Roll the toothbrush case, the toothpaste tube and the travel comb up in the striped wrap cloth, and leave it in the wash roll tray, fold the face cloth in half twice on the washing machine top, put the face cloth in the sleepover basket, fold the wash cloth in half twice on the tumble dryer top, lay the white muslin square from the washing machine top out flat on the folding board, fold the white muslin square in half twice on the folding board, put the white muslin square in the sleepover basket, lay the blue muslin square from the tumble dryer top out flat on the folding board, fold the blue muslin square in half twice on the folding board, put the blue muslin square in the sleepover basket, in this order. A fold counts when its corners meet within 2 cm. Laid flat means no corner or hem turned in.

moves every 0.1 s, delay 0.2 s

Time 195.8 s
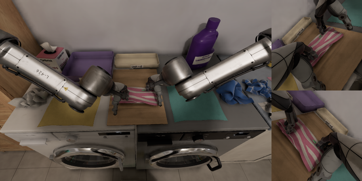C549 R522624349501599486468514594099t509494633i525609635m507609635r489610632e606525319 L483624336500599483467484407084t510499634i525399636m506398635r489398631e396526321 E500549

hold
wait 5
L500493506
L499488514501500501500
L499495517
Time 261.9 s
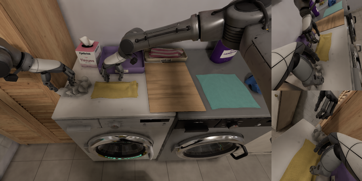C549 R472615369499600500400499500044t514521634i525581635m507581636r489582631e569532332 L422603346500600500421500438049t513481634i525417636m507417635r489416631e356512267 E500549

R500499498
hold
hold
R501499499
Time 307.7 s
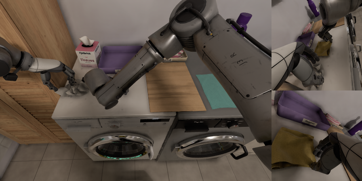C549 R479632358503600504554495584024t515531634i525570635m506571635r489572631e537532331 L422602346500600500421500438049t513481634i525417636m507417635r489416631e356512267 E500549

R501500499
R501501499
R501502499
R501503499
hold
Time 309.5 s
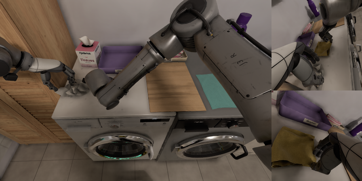C549 R478632359502600504551496586024t515531634i525571635m506571635r489572631e538533331 L422602346500600500421500438049t513481634i525417636m507417635r489416631e356512267 E500549

R500502499500493500500t500505499i499496499m500499500r500494500
R500502499500494500500t501511497i499493498m500497499
R500501499500494500500t501515496i499491498m500496499
R499501499500493500500t501515496i499492498m500495499r500498500
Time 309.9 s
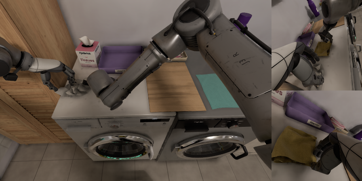C549 R478632359502600504542496591021t516533634i524569635m506571635r489568631e540532332 L422602346500600500421500438049t513481634i525417636m507417635r489416631e356512267 E500549

R500501499500493500500t500510497m500496499
R500501498500493500500t500507498i500495499m500497499r500498500
R500501498500494501500t499504499i500496499m500498500r500497500
R500501499500495501500t499501500i500498500m500500501
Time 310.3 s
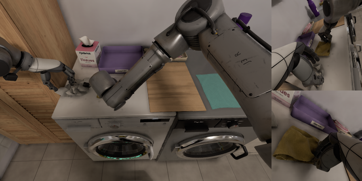C549 R477633359502600504533496594003t518545631i523562633m506565634r489565631e541532332 L422602346500600500421500438049t513481634i525417636m507417635r489416631e356512267 E500549

R500501499500497500500t499498501i500499500r500498500
Rt499497502i500500501r500498500
Rt499496502
Rt499496502i501501501
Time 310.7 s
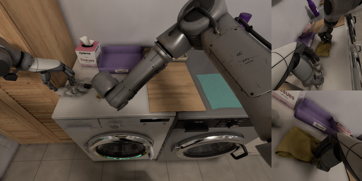C549 R477633359501600504527496596003t518544632i524562634m506564634r489562631e542532332 L422602346500600500421500438049t513481634i525417636m507417635r489416631e356512267 E500549

Rr500498500
Rt499497501m500500501
hold
Rt499496501
R501499499m500499500r500499500
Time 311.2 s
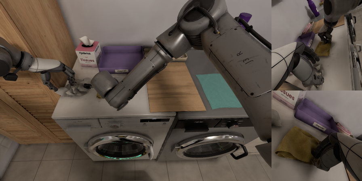C549 R477632359501600504527496596005t517542633i525562635m506565635r489559631e542532332 L422602346500600500421500438049t513481634i525417636m507417635r489416631e356512267 E500549

R501498499
R501498499
R501496498
R501494498
hold
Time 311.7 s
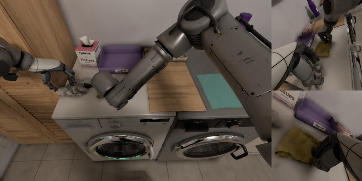C549 R477632359501600504527496596008t517539634i525563635m506564635r489558631e543531332 L422602346500600500421500438049t513481634i525417636m507417635r489416631e356512267 E500549

hold
hold
hold
R501498498
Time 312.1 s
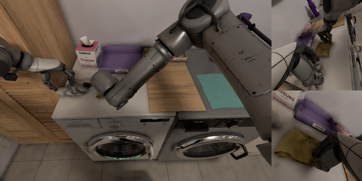C549 R477631359501600504527496596009t517538634i525563635m506564635r489558631e543531332 L422602346500600500421500438049t513481634i525417636m507417635r489416631e356512267 E500549

R501497497t500499500i500501500m500501500r500503500
R500496496t499495500i500505500m500504500r500509500
R500496496t500498500i500503500m500502500r500507500
R500497497t499495500i500505500m500504500r500508500
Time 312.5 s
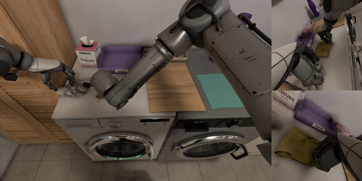C549 R477630358501600504527496596010t516538634i525563635m506564635r489560631e543530332 L422602346500600500421500438049t513481634i525417636m507417635r489416631e356512267 E500549

R500497497t499494500i500506500m500506500r500508500
Rt498491500i500509500m500509500r500510500
Rt499492500i500508500m500508500r500508500
hold
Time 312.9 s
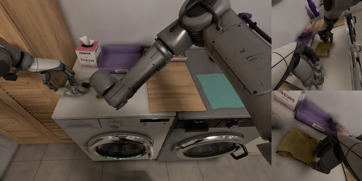C549 R476629357501600504527496596024t515531634i525570635m506571635r489571631e543530332 L422602346500600500421500438049t513481634i525417636m507417635r489416631e356512267 E500549

hold
R501490497
R503481495500499500500t500498500i500501500m500501500r500502500
R509480496500495500500t499495500i500505500m500505500r500505500
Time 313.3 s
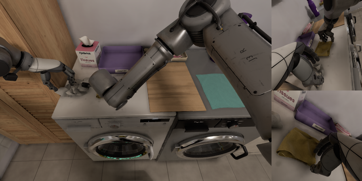C549 R476629357501600504527496596036t514525634i525577635m506577635r489577631e543529332 L422602346500600500421500438049t513481634i525417636m507417635r489416631e356512267 E500549

R515484499499491500500t500498500i500502500m500502500r500502500e519484499
R519487503498489500500t499496500i500504500m500504500r500504500
R520487504498488500500t500499500i500501500m500501500r500501500
R520487504498487501500t499497500i500503500m500503500r500503500
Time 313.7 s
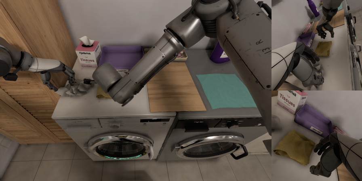C549 R480621356501600504519496598043t514521634i525580635m507580635r489581631e548523331 L422602346500600500421500438049t513481634i525417636m507417635r489416631e356512267 E500549

R519488503498488501500
R513493502498492500500
hold
hold
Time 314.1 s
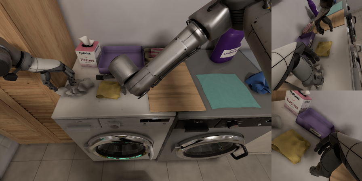C549 R488617358500600501501499600048t513519634i525583635m507583635r489584631e561518330 L422602346500600500421500438049t513481634i525417636m507417635r489416631e356512267 E500549

R500499499
R500499499500499500500t500501500i500499500m500499500r500499500
R497500502500493500500
R493501504500485501500m500498500e503501500
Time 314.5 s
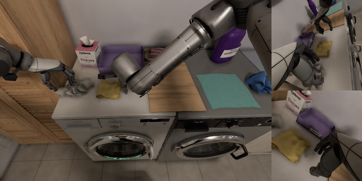C549 R488617358500600500500500600049t513518634i525583635m507583635r489584631e564517330 L422602346500600500421500438049t513481634i525417636m507417635r489416631e356512267 E500549

R491501505500481501500t500504500m500499500r500499500e505502500
R491500505501481500500t501508499i500497500m500498500r500498500
R491501505500481500500t500501500i500498500m500499500
R490501505500480501500t500503500i500498500m500498500r500498500
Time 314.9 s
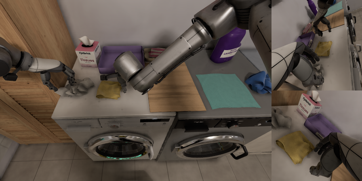C549 R484617360501600500479500598045t514521634i525582635m507582635r489583631e565517330 L422602346500600500421500438049t513481634i525417636m507417635r489416631e356512267 E500549

R490501505500480501500t500497500m500499500
R491501505500481501500t500499500m500499500e502503501
R490501505500481501500t500501500r500499500e500503501
R490501504500481501500t500507499i500498500m500498500r500498500e498503501
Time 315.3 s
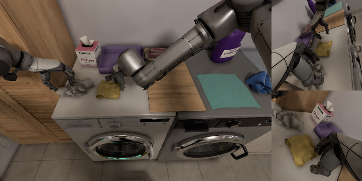C549 R480618363501600500452500588041t514523634i525580635m506580635r489581631e567519330 L422602346500600500421500438049t513481634i525417636m507417635r489416631e356512267 E500549

R490501504500481501500t500501500e496500500
R490500505500481501500t500502500r500498500
R490500505500481501500t500506499i500496500m500497500
R491501505500481501500t500499500i500499500m500499500
